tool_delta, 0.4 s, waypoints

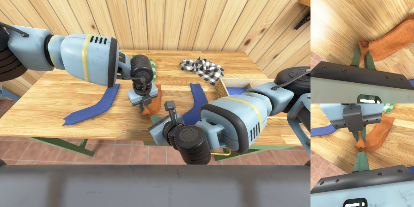R -6 385 194, -45 62 65, 82 -1 57, 0. L -53 412 265, -5 100 -2, 87 5 49, 13. Base. Head 0 55. Camera 1244, 0 82 57, 100 0 0

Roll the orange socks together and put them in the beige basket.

R500500500499500501500 L503507495520499494499 B500500500 E499500
